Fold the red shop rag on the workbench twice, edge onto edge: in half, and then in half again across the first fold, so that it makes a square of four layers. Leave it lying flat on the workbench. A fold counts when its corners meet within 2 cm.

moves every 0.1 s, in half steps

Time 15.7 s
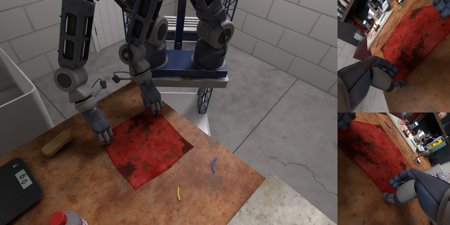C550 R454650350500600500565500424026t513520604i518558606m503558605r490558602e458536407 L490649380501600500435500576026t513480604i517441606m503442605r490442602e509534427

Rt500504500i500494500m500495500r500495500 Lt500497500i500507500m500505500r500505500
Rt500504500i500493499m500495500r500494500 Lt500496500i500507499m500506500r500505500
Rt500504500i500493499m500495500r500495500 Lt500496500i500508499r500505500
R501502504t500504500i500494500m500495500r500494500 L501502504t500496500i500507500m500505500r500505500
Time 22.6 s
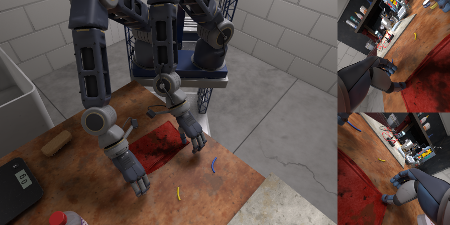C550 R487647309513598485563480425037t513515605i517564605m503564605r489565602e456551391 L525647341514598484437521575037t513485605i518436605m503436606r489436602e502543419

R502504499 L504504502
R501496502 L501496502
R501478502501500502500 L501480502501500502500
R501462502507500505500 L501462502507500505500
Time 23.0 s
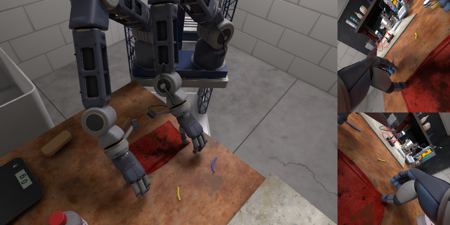C550 R487646308513598485563480425037t513515605i517564605m503564605r489565602e457550392 L525646341513598484437520575037t513485605i518436605m503436606r489436602e503542420

R503450500511500511500 L501450502513500510500
R500448503517500515500 L498450504517500515500
R496452508520500515500 L498454507519500518500
R496466508515500513500 L495466507515500513500
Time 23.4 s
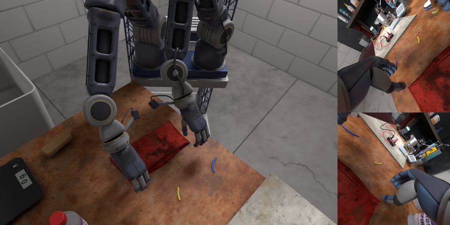C550 R486636309504600497565495424037t513515605i517564605m503564605r489565602e471543394 L525636341503600496435505576037t513485605i518436605m503436606r489436602e520532420

R498484504 L497482505508500507500
hold
R500498503
hold
hold
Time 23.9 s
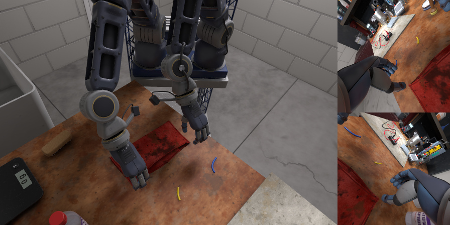C550 R486634310501600500565500424037t513515605i517564605m503564605r489565602e474542394 L524634342500600500435500576037t513485605i518436605m503436606r489436602e523530420

R491478517501508502500 L498496507500514500500
R480456533501516502500 L493492511500528500500
R470436549500522500500 L490490516497542500500
R460426562500526500500 L489492519497554500500
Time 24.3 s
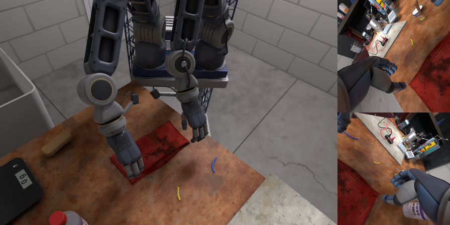C550 R482626316500600500556500417037t513515605i517564605m503564605r489565602e475535403 L523633344500600499451501587037t513485605i518436605m503436606r489436602e525528424

R459426568500528500500 L488492520500558500500
R461434566500528500500 L488494520500558500500
R468454553500522500500 L488496517498546501500e505492516
R477474536500514500500 L492500516500534500500e524492502
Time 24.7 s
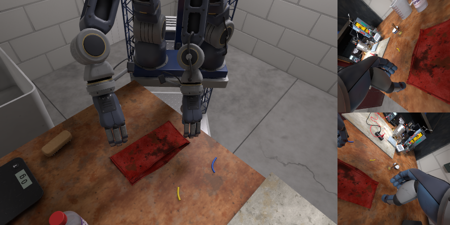C550 R473612329500600500539500408037t513515605i517564605m503564605r489565602e478525420 L520632347500600498490501600037t513485605i518436605m503436606r489436602e528526428

R482484529500512500500 L497502512500528500500e547492489
R482484529501512502500 L495500509500526500500e555492485
R482482529501512502500 L493498511500528500500e556494484
R483484531500512500500 L493500511500530500500e558496483
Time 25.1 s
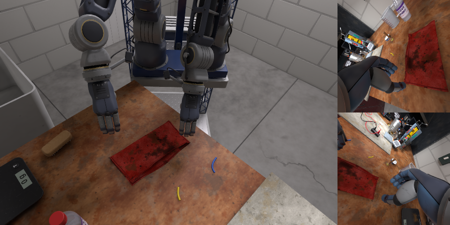C550 R469609335500600500530500405037t513515605i517564605m503564605r489565602e479522427 L519633350500600499512501599037t513485605i518436605m503436606r489436602e539524426

R480486533500512500500 L493502511498530501500e556500481
R480486533500514500500 L493506511498530501500
R480486533500514500500 L493508511500532500500
R477488536500514500500 L493512513500538500500
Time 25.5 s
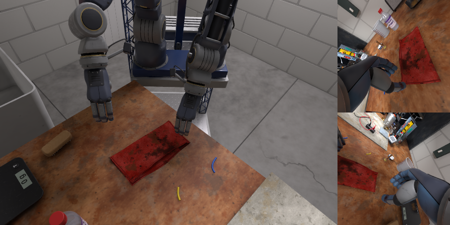C550 R465606342500600500520500402037t513515605i517564605m503564605r489565602e480520434 L517634352500600499535501594037t513485605i518436605m503436606r489436602e551524421

R475488540500516500500 L490516516498542501500
R476488541500518500500 L490520516498544501500
R475492540500516500500 L490530516500546503500
R479496534500514500500 L490538513500542503500
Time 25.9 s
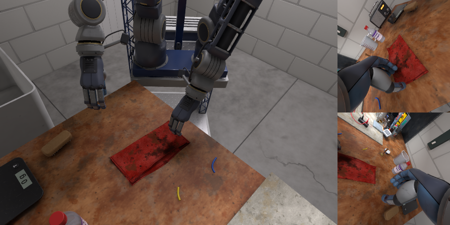C550 R459604351500600500508500400037t513515605i517564605m503564605r489565602e481518442 L515640355499600499564502577037t513485605i518436605m503436606r489436602e569531412

R485498527501510502500 L493536511498532501500
R491498517500506500500 L496528508498520501500
R496498508500504500500 L498514504
L500504503500502500500
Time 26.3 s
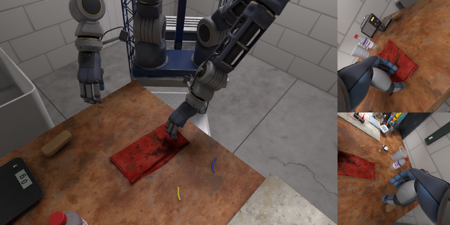C550 R457604354500600500502500400037t513515605i517564605m503564605r489565602e482518445 L514646356498600498575503566037t513485605i518436605m503436606r489436602e577538404

hold
hold
L500508497502502499500
L501518492502504499500
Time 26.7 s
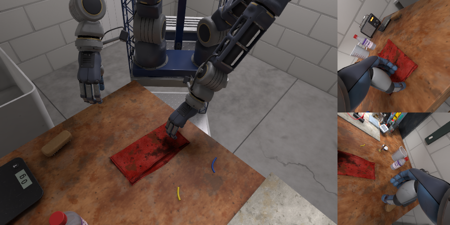C550 R457604354500600500502500400037t513515605i517564605m503564605r489565602e482518445 L514647356498600499576502565037t513485605i518436605m503436606r489436602e577539403

L501518494
L500512500e515516486
Le512510493
hold
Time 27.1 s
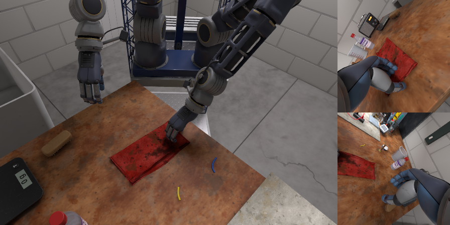C550 R457604354500600500502500400037t513515605i517564605m503564605r489565602e482518445 L514650355498600499577502564037t513486605i518436605m503436605r489436602e579541401

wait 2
Lm500499500
L498502501t500493500i500505500m500505500r500506500
L497502500
L496502498t500494500
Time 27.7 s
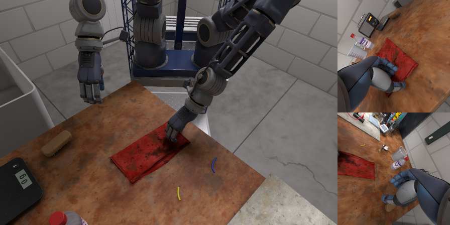C550 R457604354500600500502500400037t513515605i517564605m503564605r489565602e482518445 L513650355498600499577502564031t513483605i518440605m503440605r489441602e578541400

L496504498t500494500i500505500m500505500r500506500
L496502498t500494499i500504500m500505500r500506500
L495502497i500504500m500505500r500506500
L493502498t500493499i500505500m500505500r500506500
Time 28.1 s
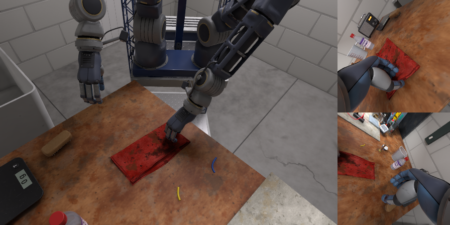C550 R457604354500600500502500400037t513515605i517564605m503564605r489565602e482518445 L512650354498600499577502564020t513479604i518445605m503446605r489447602e577542400

L496502498t500495500i500504500m500504500r500506500
L496502498i500504500m500504500r500506500
L496502498t500496500i500504500m500504500r500506500
L496504498t500494500m500504501r500506500
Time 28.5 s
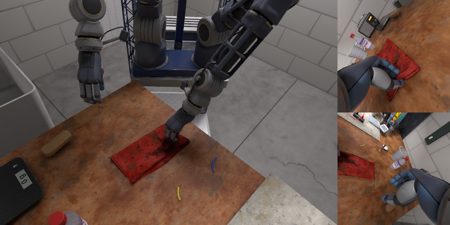C550 R457604354500600500502500400037t513515605i517564605m503564605r489565602e482518445 L511650353498600499577502564014t513477605i518450605m503451605r489454603e576542399

L495504497i500504500m500504500r500506499
L495502497t500492499i500504500m500505500r500506499
L494502499t500491499i500504500m500505500r500505500
L496502501i500504500m500505500
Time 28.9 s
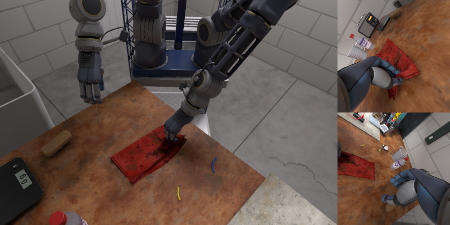C550 R457604354500600500502500400037t513515605i517564605m503564605r489565602e482518445 L510650352499600499577502564002t512470605i518455605m503457605r489461602e575542399

R500498503 L498502501t500494500i500504500m500505500
Lt500494500i500504500m500505500
Li500504499
Lt500498499i500505499m500500499
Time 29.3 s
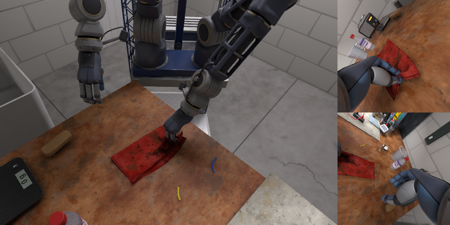C550 R457604354500600500502500400037t513515605i517564605m503564605r489565602e482518445 L510649352498600499577502564000t512470606i518457606m503459606r489462603e575542399

Lt501490497m500503499
Lt502482494i499508497m501505498
Lt503475490i498512495m501508497
L500498503t503474489
L498486501503500498500i498513494
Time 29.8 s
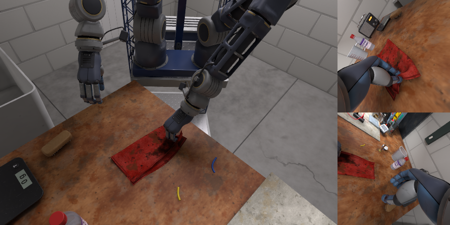C550 R457604354500600500502500400037t513515605i517564605m503564605r489565602e482518445 L510649352498600499577502564000t512469605i517457606m503460606r489462603e575542399

L492474496505500496500t503475490m501507496
L487462490502500496500
L487466490502500496500i494512495m501507496
L488476491502498496500
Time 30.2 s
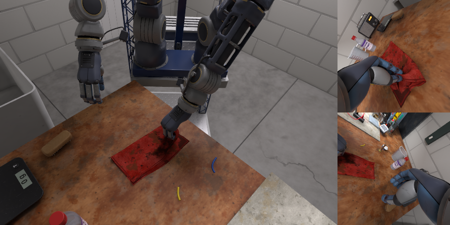C550 R457604354500600500502500400037t513515605i517564605m503564605r489565602e482518445 L508643350501600501577498564000t514466605i523458605m504460606r489462603e566535404

L492486496
Lm500508496
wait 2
Lt502477490
L501500504
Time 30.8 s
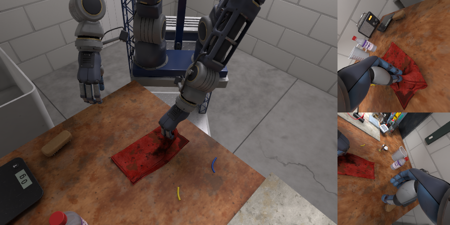C550 R457604354500600500502500400037t513515605i517564605m503564605r489565602e482518445 L507641349502600502576497564000t513466605i523458605m504460606r489462603e563534405

L505510509500502503500
L510522515497502505500
L512528516497500505500
L511526514498500504500
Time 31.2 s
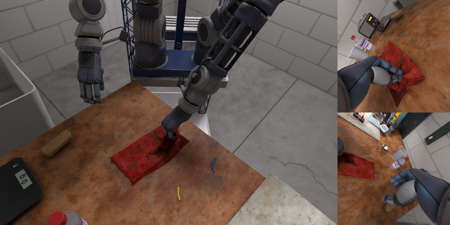C550 R457604354500600500502500400037t513515605i517564605m503564605r489565602e482518445 L509646352499600500577500564000t513466605i523458605m504460606r489462603e570538402

L506516508e538524483
L504506505498500501500e523516490
Lt501487494i495506497m499500498r499494501e510506497
L502500503t500505499i496491501m499488500r499486501
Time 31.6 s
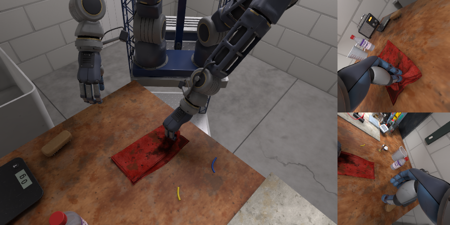C550 R457604354500600500502500400037t513515605i517564605m503564605r489565602e482518445 L509648352499600499577502564000t513466605i522458606m504460606r489461603e576541399

L504500505t499518499i496479501m499480500r500479500
L505498506t501520499i498477499m500476500
L505498506t500517500i499482499m500485500r501490499
L505498506t500508500i499492498r501492499
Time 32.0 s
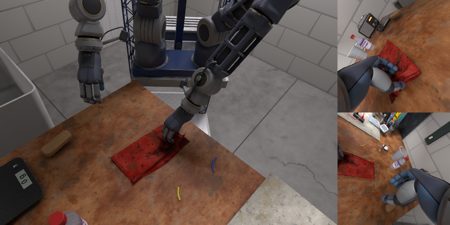C550 R457604354500600500502500400037t513515605i517564605m503564605r489565602e482518445 L511648353498600499577501564036t513485604i518436606m503436606r489441603e577542400

L506498508t500502500
L508498507
L507498505
L505498506
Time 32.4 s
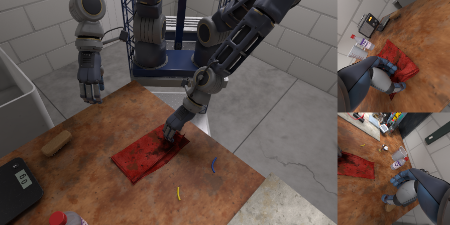C550 R457604354500600500502500400037t513515605i517564605m503564605r489565602e482518445 L512648354498600499577502564038t513486604i517436605m503436606r490436602e578541400

L505498506
L505498506
L505498506
L504498505
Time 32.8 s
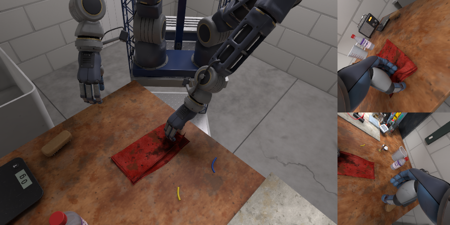C550 R457604354500600500502500400037t513515605i517564605m503564605r489565602e482518445 L513648355498600499577501564038t513486604i517436605m503436606r490436602e580541401

hold
hold
L501502502
L501506502497500500500
L500508503
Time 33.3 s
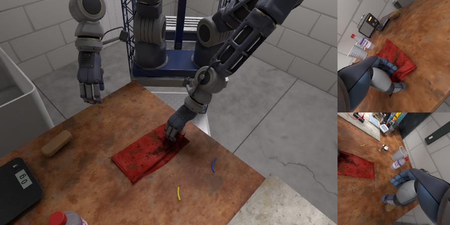C550 R457604354500600500502500400037t513515605i517564605m503564605r489565602e482518445 L513649355499600499577502564038t513486604i517436605m503436606r490436602e581542401

L500508503
hold
hold
hold
L498504501m501500500
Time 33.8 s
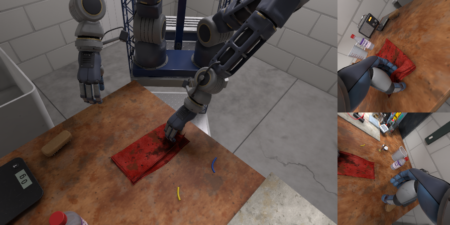C550 R457604354500600500502500400037t513515605i517564605m503564605r489565602e482518445 L513650355499600498577502564037t513486604i517436605m503436605r490436602e582543400

L497504500t500495500i500504500m501505500r500505500
L497502500m500505500
L496502498t500495500i500504500
L496502498t500495500i500504500m500504500r500505500
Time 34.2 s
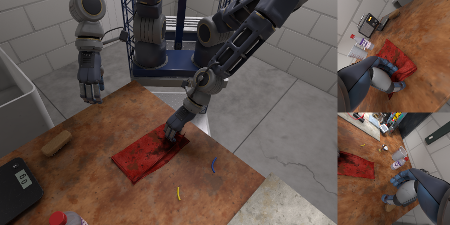C550 R457604354500600500502500400037t513515605i517564605m503564605r489565602e482518445 L512650355499600498577502564031t513484604i517440605m503441605r490441602e581543399

L496502498i500504500m500504500r500505500
L496502498t500495500i500504500m500504500
L496502498t500495500i500504500m500504500r500505500
L495502497t500495500i500504500m500504500r500505500
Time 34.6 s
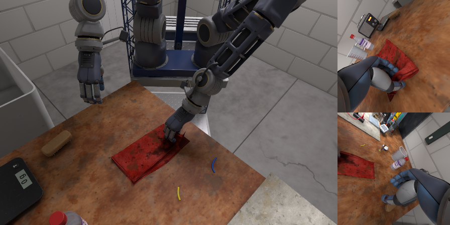C550 R457604354500600500502500400037t513515605i517564605m503564605r489565602e482518445 L511650354499600498577502564024t513482605i517445605m503446605r490446602e579543399

L495502497t500494500i500504500m500504500r500505500
L493502498t500494500i500504501m500504501r500505500
L493502498t500493499i500504500m500504500r500505500
L496502498t500492499i500504500m500504500r500505500
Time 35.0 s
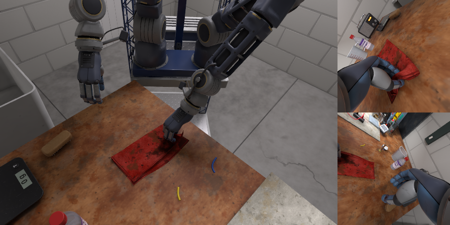C550 R457604354500600500502500400037t513515605i517564605m503564605r489565602e482518445 L510650353499600498577502564014t513477605i517451605m503451605r490452602e578543398

L496502498t500493500i500505500m500505500r500505500
L496502498r500505500
L497502500t500496500i500504500m500504500r500505500
Lt500494500i500504500m500504500r500505500
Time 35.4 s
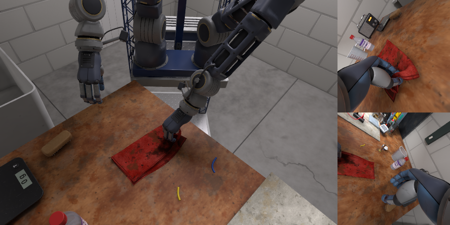C550 R457604354500600500502500400037t513515605i517564605m503564605r489565602e482518445 L509650352499600498577502564003t513472605i517455605m503456605r490458602e577544398

L501504502t500494500i500504500m500504501r500505500
L501504502t500493499i500505499m500505500r500503500
Lt500491499i500505499m500505500
Lt500492498i500502499m500501499
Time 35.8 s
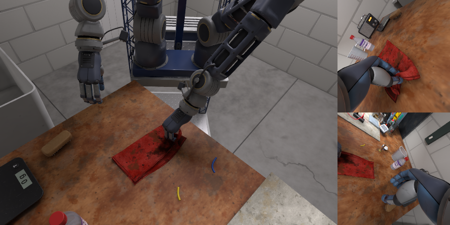C550 R457604354500600500502500400037t513515605i517564605m503564605r489565602e482518445 L509649352499600498577502564000t513471606i518458605m503459606r490462602e577543398

Lt501483494i499507497m500504497
Lt503472488i499514494m501507496
Lt504466483i498518491m501510495
L500502503t504467484
L501500502
